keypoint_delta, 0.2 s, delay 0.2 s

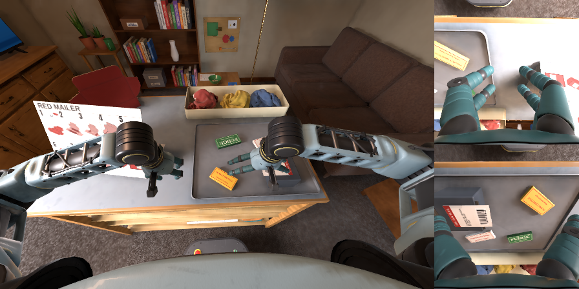R 137 445 238, -1 98 20, -100 0 -5, 112, tips 19 -95 113, 19 95 113, -19 91 116, -19 -94 113. L -164 443 221, -1 98 21, -100 0 -5, 40, tips 18 28 131, 19 -28 131, -19 -28 131, -19 28 131. Base. Head -3 53. Camera 1418, 0 80 61, 100 0 0

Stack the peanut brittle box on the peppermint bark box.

R485501507501502487501500503t500514509i500486509m500487509r500513509 L500500500496500501505500501t500500500i500500500m500500500r500500500 B500500500
